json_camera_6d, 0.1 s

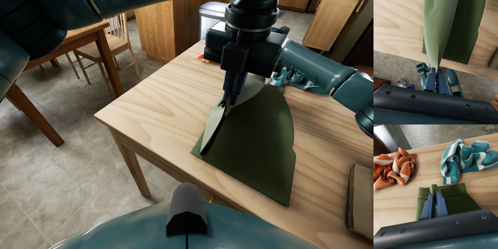R 291 -205 679, 31 6 95, 88 34 -32, 7. L 87 -54 350, 0 67 74, 85 40 -35, 4. Base. Head 0 48. Camera 1261, 0 -67 -74
{"right": {"position": [0.291, -0.205, 0.679], "rotation": [0.344, -0.938, -0.053, 0.885, 0.342, -0.316], "gripper": 0.007}, "left": {"position": [0.087, -0.054, 0.350], "rotation": [0.530, -0.627, 0.571, 0.848, 0.396, -0.353], "gripper": 0.004}, "base": [0.000, 0.000, 0.000], "head": [0.001, 0.837]}

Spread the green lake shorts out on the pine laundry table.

{"right": {"position": [0.291, -0.205, 0.679], "rotation": [0.343, -0.938, -0.054, 0.885, 0.342, -0.317], "gripper": 0.007}, "left": {"position": [0.086, -0.054, 0.350], "rotation": [0.529, -0.627, 0.572, 0.849, 0.394, -0.353], "gripper": 0.001}, "base": [-0.014, -0.022, 0.009], "head": [0.002, 0.837]}
